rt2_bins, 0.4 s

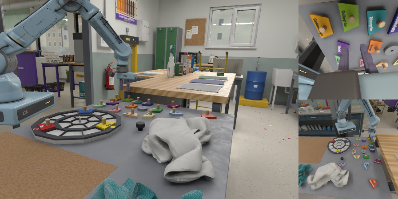R 565 213 84, 0 1 -100, 96 -28 0, 26. Base. Camera 734 -825 268, -2 97 -23, 100 3 3

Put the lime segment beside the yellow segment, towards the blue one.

0 142 159 114 126 128 107 163 128 128 128
